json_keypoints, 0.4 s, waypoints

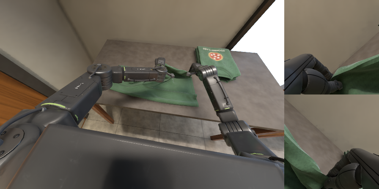R 656 -256 73, 29 0 -96, 96 0 29, 0, tips 11 35 105, 15 45 106, 3 42 107, -11 38 102, -24 40 92. L 658 -42 103, 54 -1 -84, -84 0 -54, 0, tips 20 -37 105, 16 -47 107, 4 -38 104, -10 -38 102, -23 -40 92. Base. Camera 121 9 586, 50 8 -86, 16 -99 0
{"right": {"points": [621.3, -256.9, 188.1, 646.0, -256.4, 70.2, 665.2, -256.4, 75.9], "thumb": [10.6, 35.0, 105.4], "index": [14.9, 44.6, 106.0], "middle": [2.5, 41.7, 106.8], "ring": [-10.7, 38.3, 102.4], "little": [-23.5, 40.0, 91.9]}, "left": {"points": [593.4, -41.0, 204.3, 649.5, -41.6, 97.8, 666.4, -41.7, 108.6], "thumb": [20.3, -36.9, 104.5], "index": [15.9, -46.9, 106.6], "middle": [3.9, -38.4, 103.6], "ring": [-10.5, -38.4, 102.3], "little": [-23.0, -39.6, 91.8]}, "base": [0.0, 0.0, 0.000]}

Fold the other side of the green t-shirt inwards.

{"right": {"points": [638.3, -266.6, 197.2, 673.8, -265.8, 82.1, 692.4, -265.9, 89.6], "thumb": [14.5, 58.0, 96.2], "index": [16.2, 30.0, 100.3], "middle": [4.3, 33.2, 102.4], "ring": [-10.7, 38.8, 102.1], "little": [-23.4, 40.0, 91.9]}, "left": {"points": [618.3, -38.1, 195.4, 671.7, -38.0, 87.5, 688.9, -38.1, 97.9], "thumb": [14.9, -55.4, 96.2], "index": [16.4, -32.7, 101.4], "middle": [3.3, -37.6, 102.5], "ring": [-10.4, -38.9, 102.2], "little": [-22.8, -39.8, 91.7]}, "base": [-0.2, -0.1, 0.000]}
